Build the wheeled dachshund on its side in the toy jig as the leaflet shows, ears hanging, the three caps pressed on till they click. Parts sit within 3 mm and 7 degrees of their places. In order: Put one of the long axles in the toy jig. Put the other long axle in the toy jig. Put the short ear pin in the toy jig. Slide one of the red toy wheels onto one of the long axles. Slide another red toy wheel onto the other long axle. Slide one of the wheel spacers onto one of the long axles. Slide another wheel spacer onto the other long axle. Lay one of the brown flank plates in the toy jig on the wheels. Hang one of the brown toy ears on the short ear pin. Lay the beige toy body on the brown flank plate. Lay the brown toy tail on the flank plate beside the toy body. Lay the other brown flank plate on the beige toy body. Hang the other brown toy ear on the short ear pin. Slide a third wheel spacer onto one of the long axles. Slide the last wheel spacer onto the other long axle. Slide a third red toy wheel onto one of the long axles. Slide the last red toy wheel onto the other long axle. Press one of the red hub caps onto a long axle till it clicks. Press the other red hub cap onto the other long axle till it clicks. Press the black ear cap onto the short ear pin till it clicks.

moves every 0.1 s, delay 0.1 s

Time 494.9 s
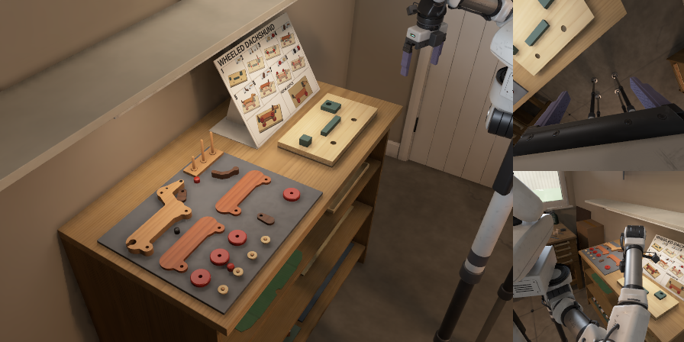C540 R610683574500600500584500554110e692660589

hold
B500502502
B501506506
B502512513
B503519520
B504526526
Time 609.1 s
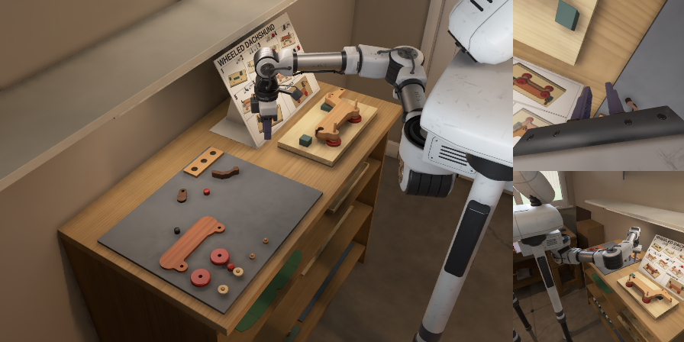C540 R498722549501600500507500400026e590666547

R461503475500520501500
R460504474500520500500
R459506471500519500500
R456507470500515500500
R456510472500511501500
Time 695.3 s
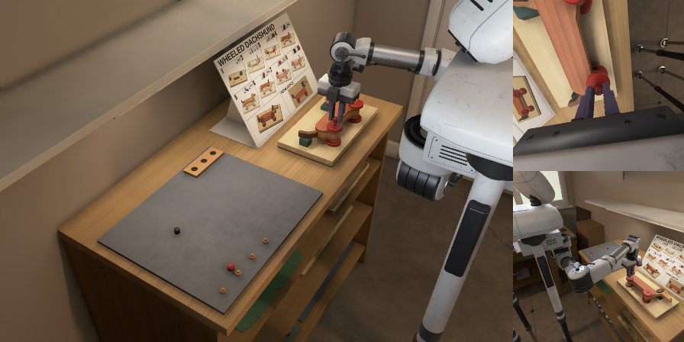C540 R551717560500600500583500445017e636668531

R500506499
R500506499
R501506500
R501506501
R500506500
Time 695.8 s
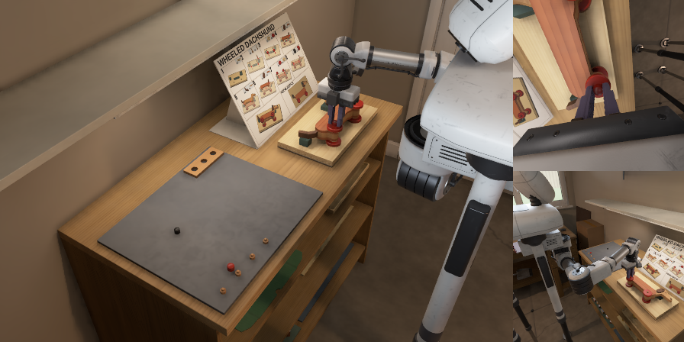C540 R551720560500600500583500445017e637669531

R500506500
hold
R500504500
R500502500
R500501501
hold
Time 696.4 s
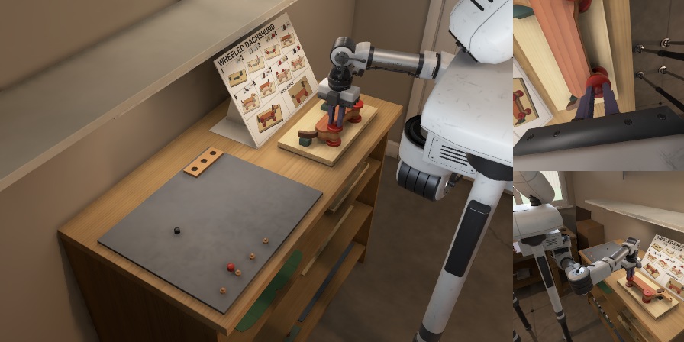C540 R551720560500600500583500445017e637669531

hold
hold
R500501500500500500515
R500501500500500500511
hold
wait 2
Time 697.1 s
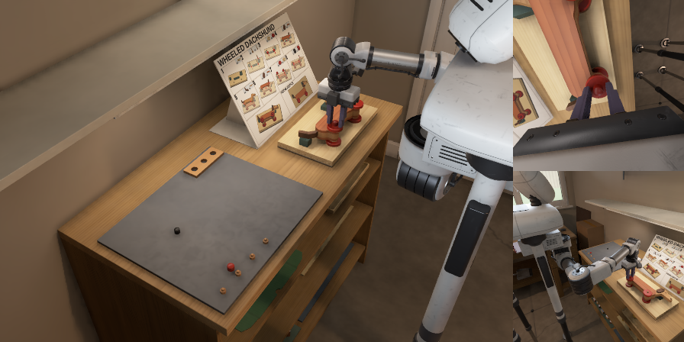C540 R551720560500600500583500445028e637669531

R500500500
R498495497
R495487492
R489482482500498500500
R480486469500495500500
R471494457500491500504
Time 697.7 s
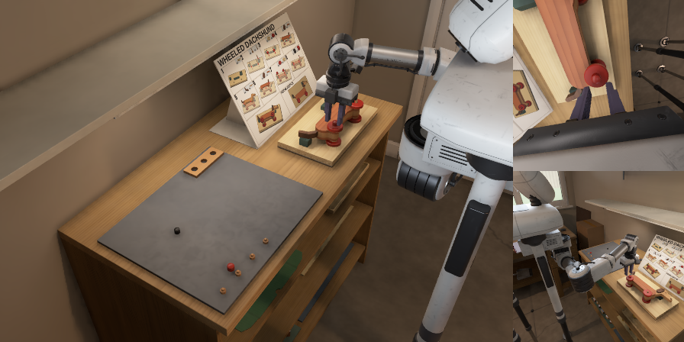C540 R548715556500600500584500446028e636667532

R464502448500487500500
R462506443500484500500
R463508441499483500500
R465507441499483500500
R465506442499483500500
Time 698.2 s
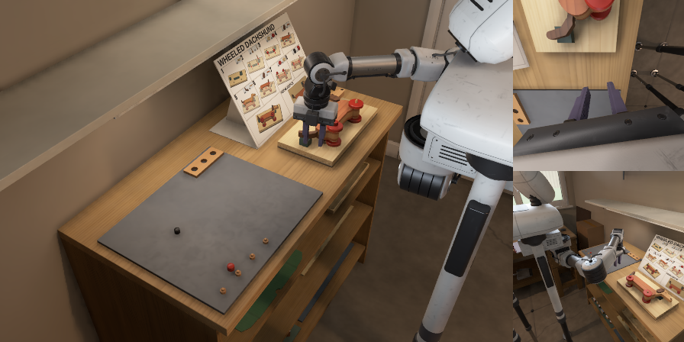C540 R530717529500600500595500468032e622664539

R465506443500483500500
R466508443500483500500
R466508443499483501500
R465507444499483501500
R464506444500483500500
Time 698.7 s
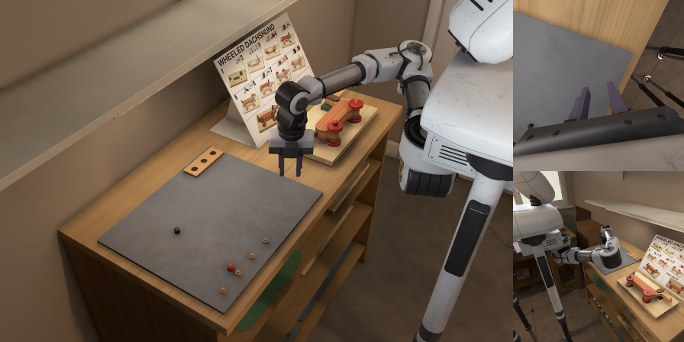C540 R511721497500600500600500501032e587662546

R464506441500483500500
R464507440499483500500
R464507440499483501500
R463508441499483501500
R463508441500483501500
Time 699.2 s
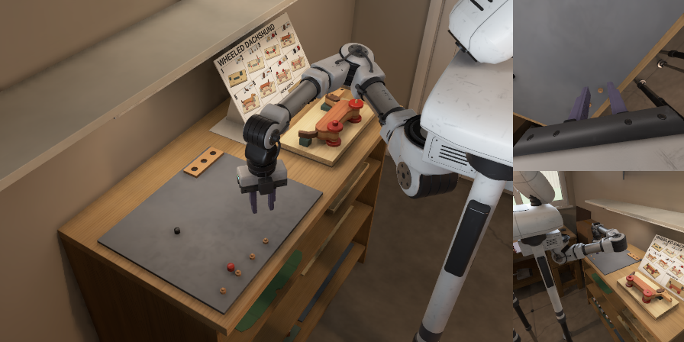C540 R492724467500600500595500530032e548661538

R464507445500486500500
R466506449500490500500
R472508458499495501500
R480512469499498501500
R489515481
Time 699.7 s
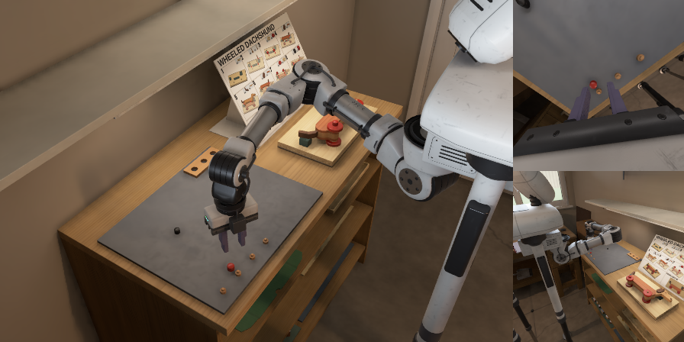C540 R477729444500600500589500545032e523663521

R496516492
R500514499
R501509501
hold
R500501500
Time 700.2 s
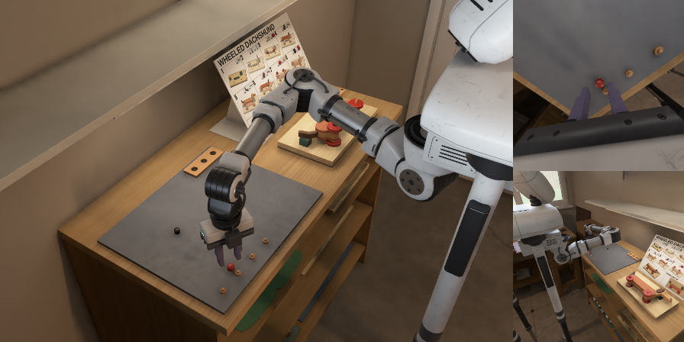C540 R476734442500600500589500545032e521666520

hold
hold
R501504500
R501507501
R501509501
R500509501e500508502
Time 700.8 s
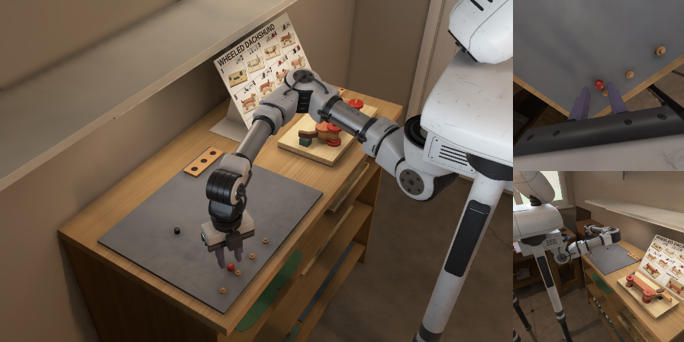C540 R476736442500600500589500545032e521667520

R500510500
R500511500
R500508500
R501505500
hold
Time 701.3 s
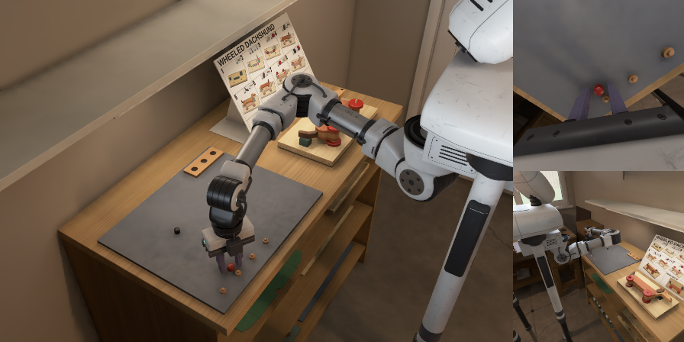C540 R477741442500600500589500545032e520670521

hold
hold
R499500500500500500477
hold
R500500500
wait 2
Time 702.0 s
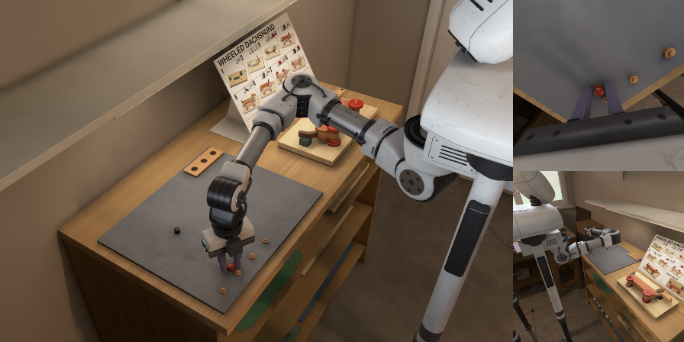C540 R477741442500600500589500545017e520670521

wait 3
R501498500
R501495500
R501489500
R501484501
R505479509
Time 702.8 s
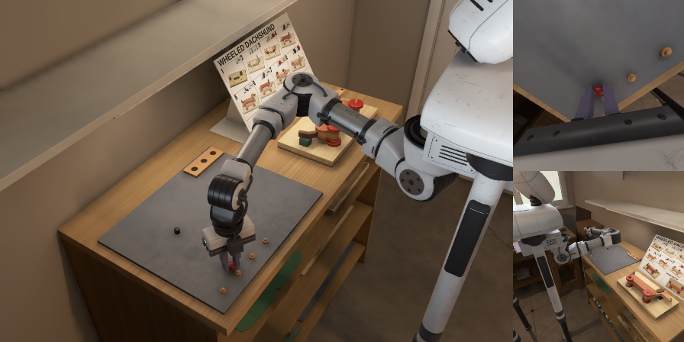C540 R477738442500600500589500545017e521668521

R510477520500501500500
R520481535500505500500
R529487548500509500500
R536490555500512499500
R537489557500513499500
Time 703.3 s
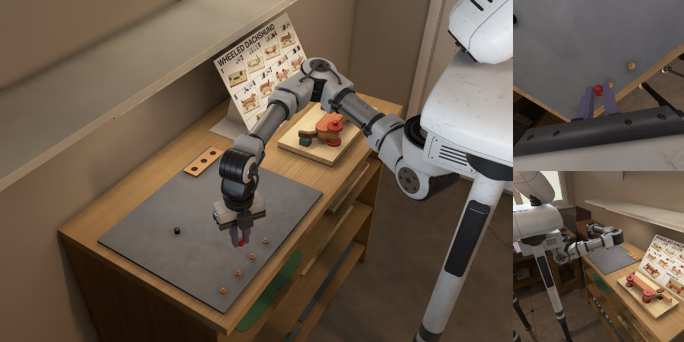C540 R484729455499600500592501539017e534664531

R536490558501513499500
R536492559501513499500
R535493558500513499500
R536493558500514500500
R536492559500514500500
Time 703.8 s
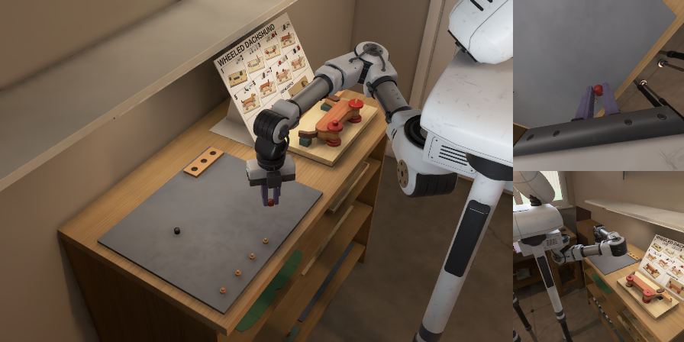C540 R505724486500600499599500515017e577662546

R537492562501513499500e575506501
R537490562501513499500
R538489562500513499500
R538488562500513500500
R538488562500513500500
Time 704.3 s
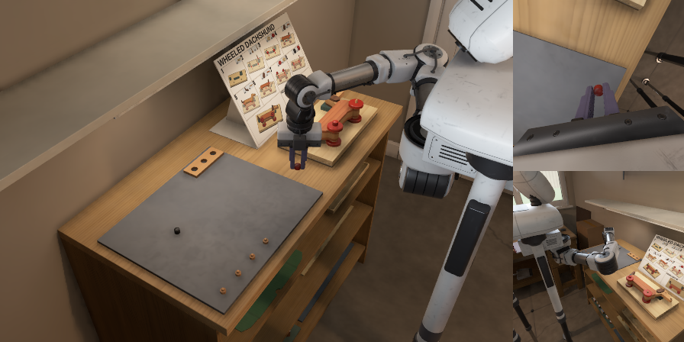C540 R524719517500600499600500492017e614665542

R537488561501514499500
R536489559501514499500
R536491560501513500500
R538493561500513500500
R539493561500513500500
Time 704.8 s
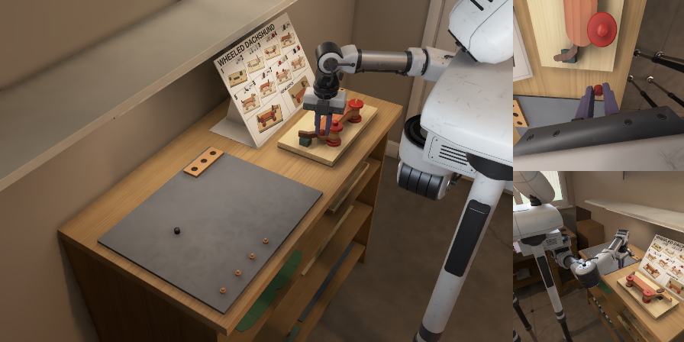C540 R543714548499600500595501469017e633666533

R539492560501513499500
R538491560501513499500
R537492560501513499500
R534495556501510500500
R529499550501506500500
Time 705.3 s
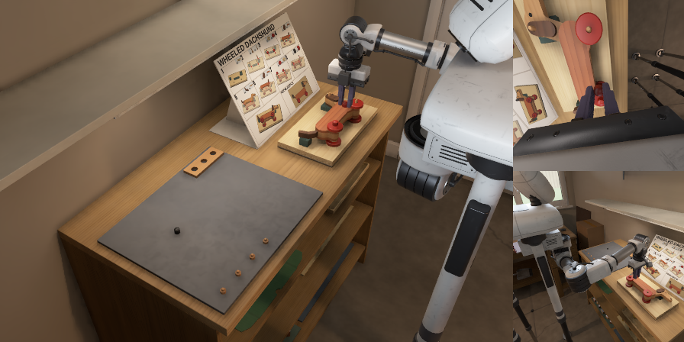C540 R563710577500600499585500448017e638666530

R522505538
R514511526
R507513514
R502512506
R500508502
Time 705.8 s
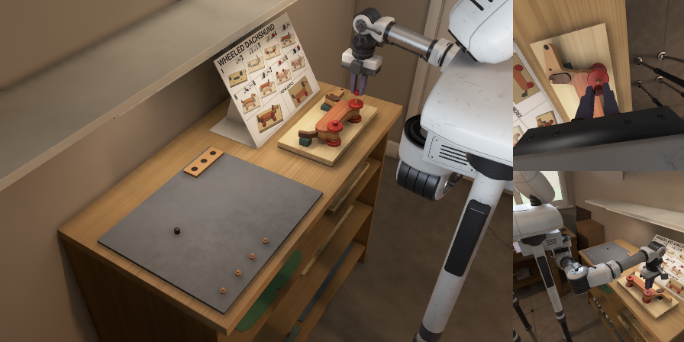C540 R572714592500600500584500445017e637668531

R500505500
hold
hold
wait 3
R500503500
R500506499
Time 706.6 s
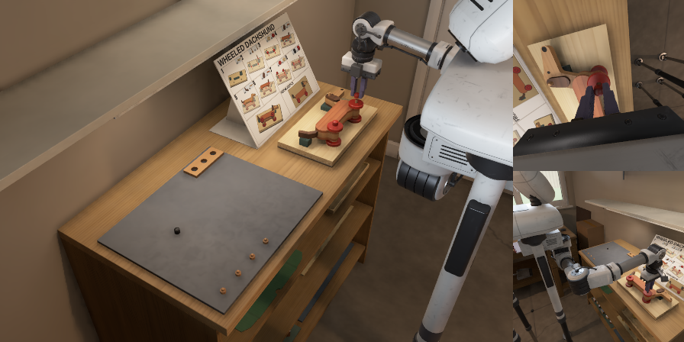C540 R572715592500600500584500445017e638669531

R500507499
R500506500
R500506500
R500506500
R500505500
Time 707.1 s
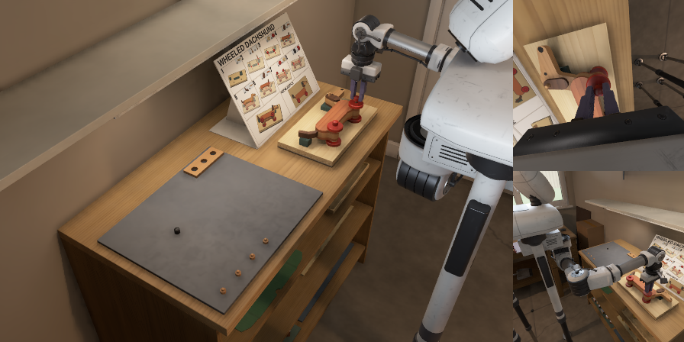C540 R572719592500600500584500445017e638671531

R500505500
R500505500
R500505500
R500505500
hold
R500503500
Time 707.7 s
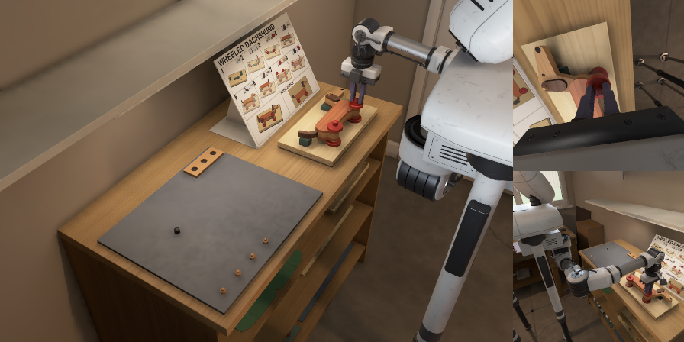C540 R572720592500600500584500445017e638671531

R500501500
hold
hold
R500501500500500500515
R500501500500500500511
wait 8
R498495499
R496485498
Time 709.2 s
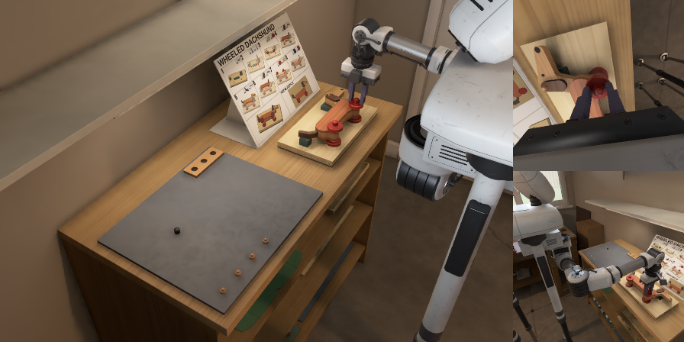C540 R572720592500600500584500445028e638671531

R488480491
R478483481
R467492470499500500504
R458499462
R452504457
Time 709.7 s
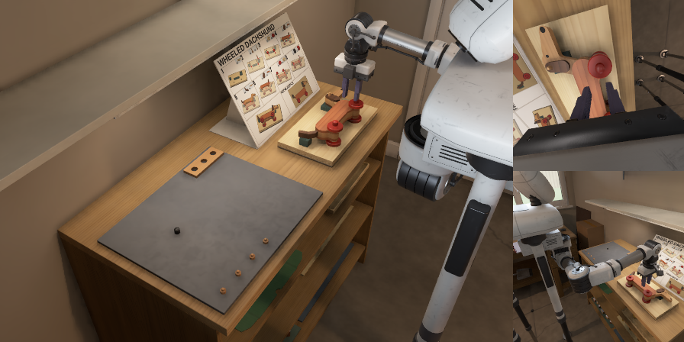C540 R564713585500600500584500445028e636667532

R451506454
R452507454500500500497
R453507454
R453506454
R452504453
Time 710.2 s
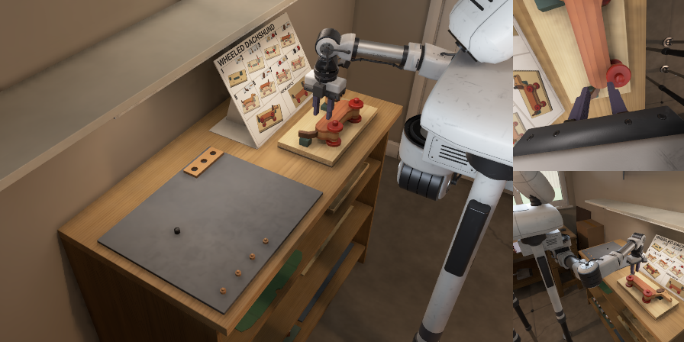C540 R540716563500600500583500445029e626666537

R451503453
R450504453
R449505453
R448505452
R448505453
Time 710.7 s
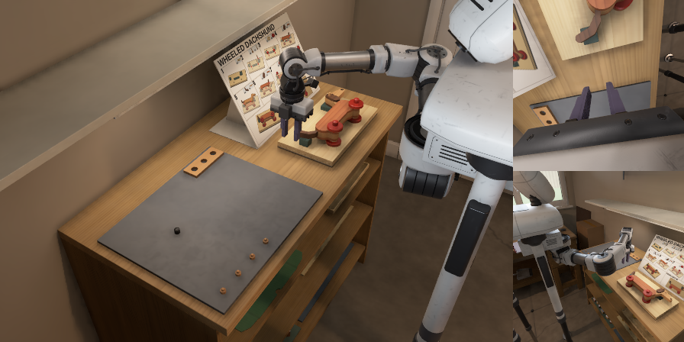C540 R512719537500600500583500445029e598663546

R447506455
R449507456
R451508456
R452506455
R451505453
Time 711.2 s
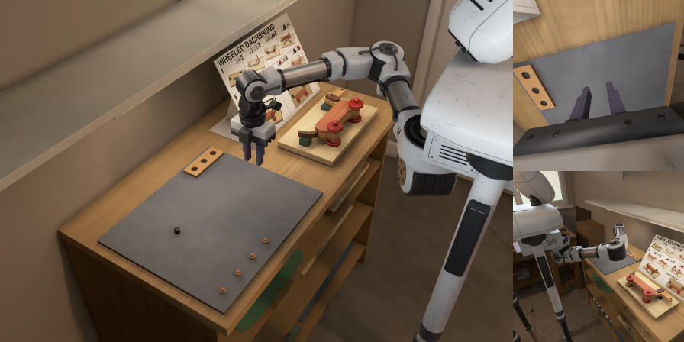C540 R486722514501600500583499445029e567662545

R451505452
R452506453
R452505453e442507473
R451503452
R452504453
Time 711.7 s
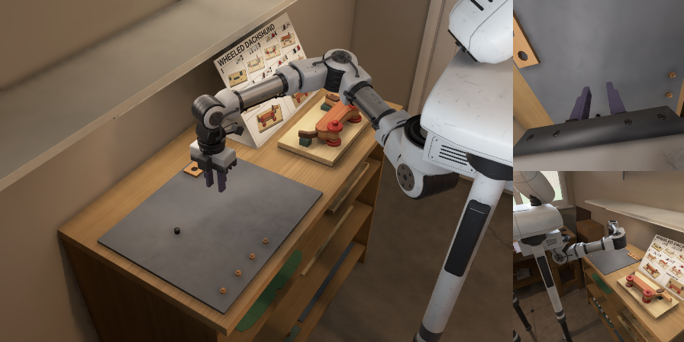C540 R461725490501600500583499445029e536664533

R455505457
R462508465
R471511475
R483514486
R493516494
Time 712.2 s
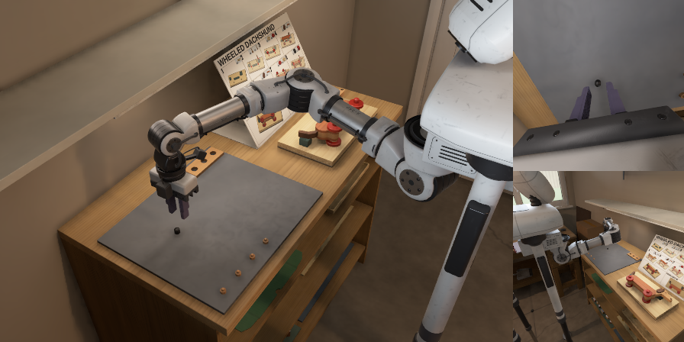C540 R441728472501600500583499445029e518668518

R500515499
R501510501
R501504501
hold
R500501500
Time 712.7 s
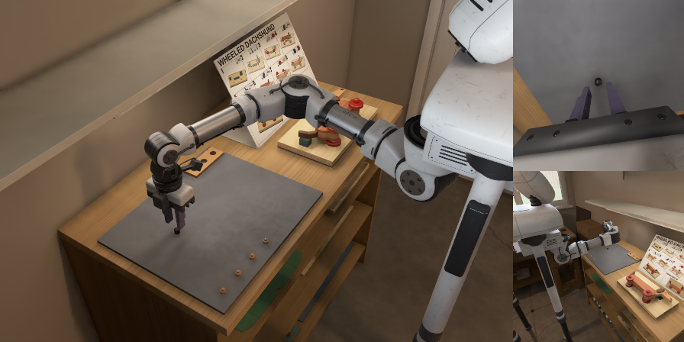C540 R441734472500600500584500445029e518670518

hold
hold
R500503501
R500507501
R500510501
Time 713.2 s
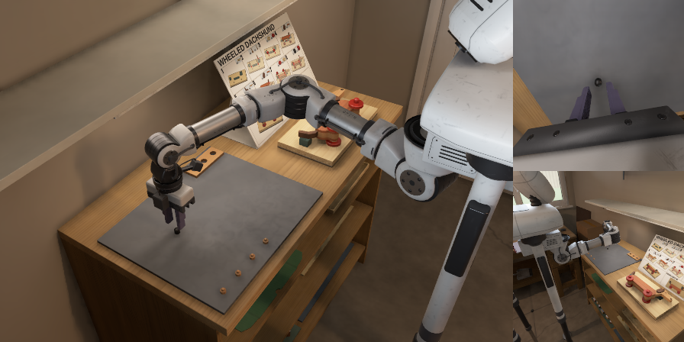C540 R441734472500600500584500445029e518671518

R500510500
R501511500
R501511500
R501509500
R500505500
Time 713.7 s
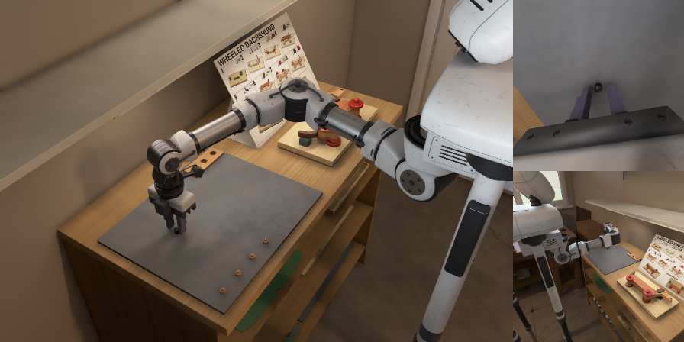C540 R441740472500600500584500445029e518673519

hold
hold
R500500500500500500478
hold
hold
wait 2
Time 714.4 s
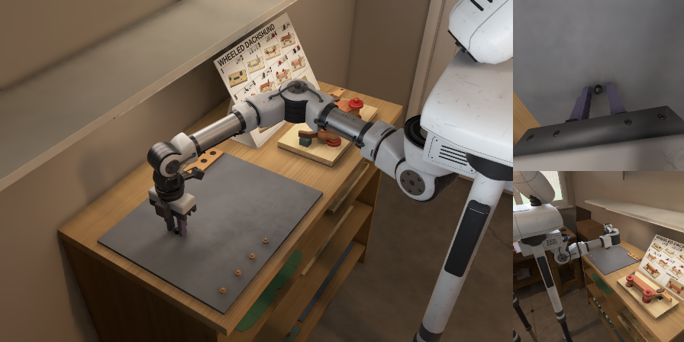C540 R441741472500600500584500445026e518673519

hold
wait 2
R499498500
R499495500
R500490500
R502485501
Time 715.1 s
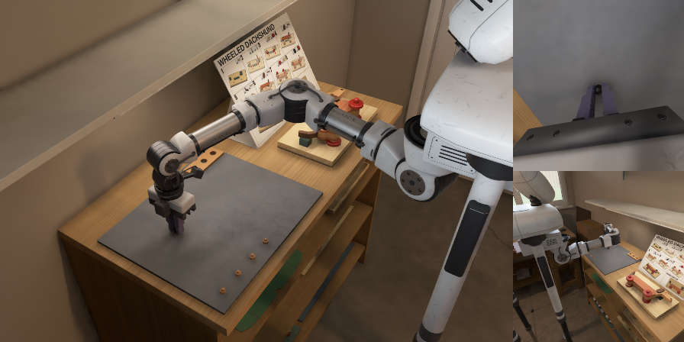C540 R441739472500600500584500445014e518672518

R507480508
R514479517
R525483532
R534488544
R541492552
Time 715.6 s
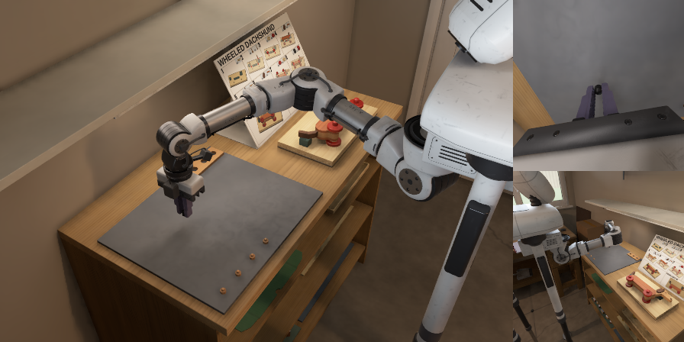C540 R448731481500600500583500445014e525668524

R543492554
R544491555
R544490555
R544491556
R544491557
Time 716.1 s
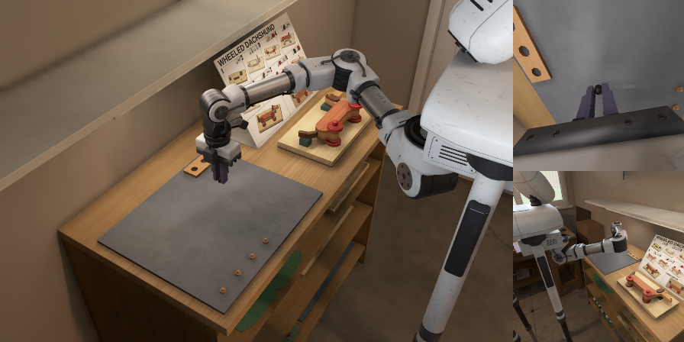C540 R470726508499600500584500445014e552664541

R543492556
R543493555e553502510
R544493556
R546493557
R545492557
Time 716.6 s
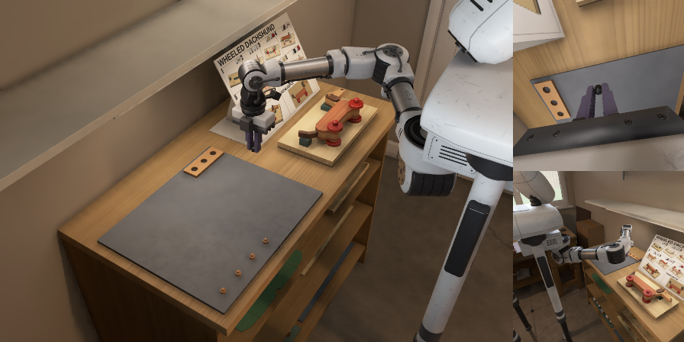C540 R493722536500600500584500445014e580664547

R543492557
R542491556
R542491555
R543492555
R543493556
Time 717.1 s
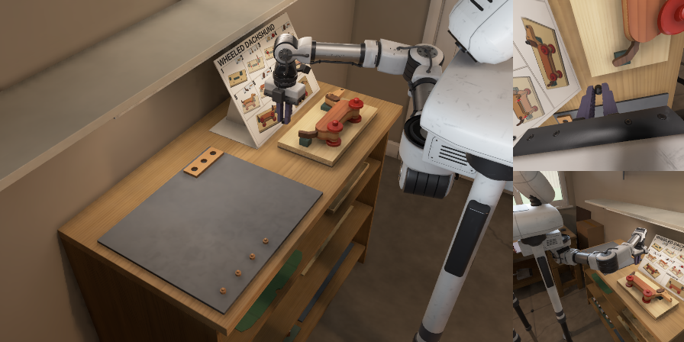C540 R515718564500600500584500445014e602664545

R543494557
R544494556
R544494554
R542493552
R540494549
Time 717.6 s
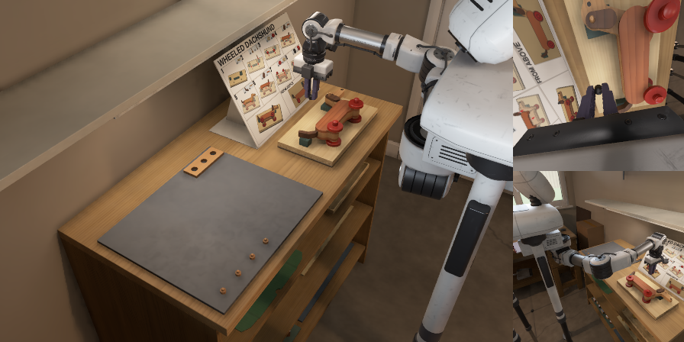C540 R538714592500600499584500445014e612665543

R537496545
R529503535
R520510524
R509515511
R503515503
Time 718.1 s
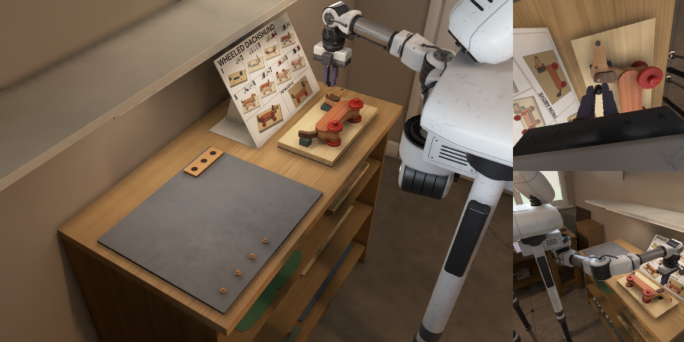C540 R553716610500600500584500445014e613667543

R500511500
R500507500
hold
hold
hold
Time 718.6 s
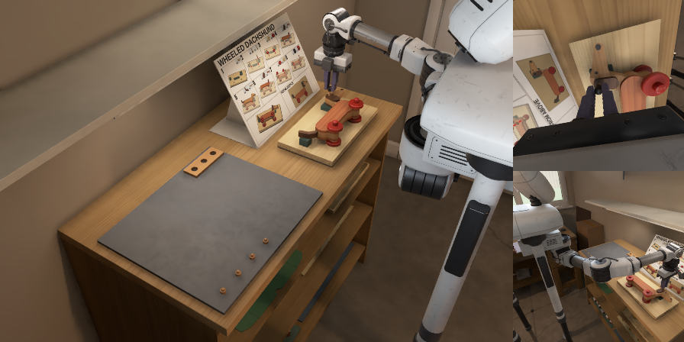C540 R553720610500600500584500445014e613668543

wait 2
R500503499
R500506499
R500507499
R500506499
R501505500
R501505500
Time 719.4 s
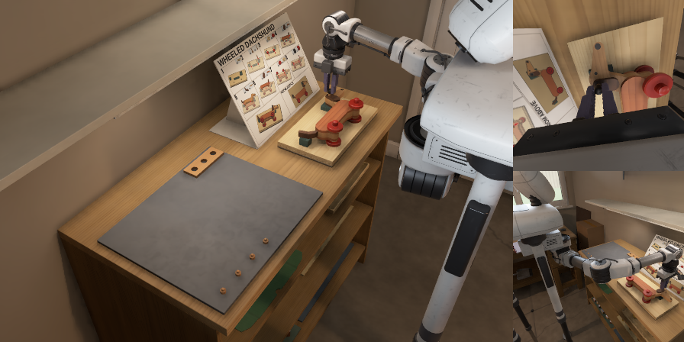C540 R553722610500600500583500445014e614669543

R501506500
R500506499
R500505500
R500506500
R500507500
